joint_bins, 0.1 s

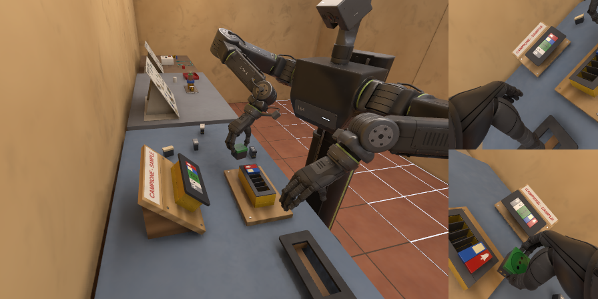R joints 114 26 -116 127 61 -75 111, 445 -44 129, 0 0 -100, 100 -6 0, 38, tips 13 13 104, 20 64 105, 6 64 105, -9 35 47, -18 35 43. L joints 116 74 -113 116 -96 53 -159, 500 281 171, 0 0 -100, -91 41 0, 81, tips 13 10 103, 18 -89 104, 3 -90 105, -11 -90 102, -24 -88 86. Torso joints 697. Base. Camera 888 514 539, -49 -71 -51, -84 54 4

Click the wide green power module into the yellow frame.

133 110 125 116 139 130 139 76 128 128 128 128 128 128 128 128 128 128 128 128 128 128 128 128 128 128 128 128 128 128 255 128 128 128 128 128 128 128 128 128 128 128 128 128 128 128 128 128 128 128
